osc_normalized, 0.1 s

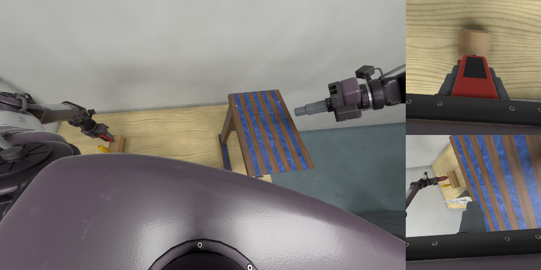R 424 -208 568, 0 71 -71, 0 -71 -71, 0. L 302 678 156, 0 0 -100, 33 -95 0, 42. Base. Camera 115 18 911, 42 11 -90, 25 -97 0

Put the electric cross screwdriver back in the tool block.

[0.000, 0.000, 0.000, 0.000, 0.000, 0.000, 1.00, 0.000, 0.000, 0.000, 0.000, 0.000, 0.000, 0.42, 0.000, 0.000, 0.000]
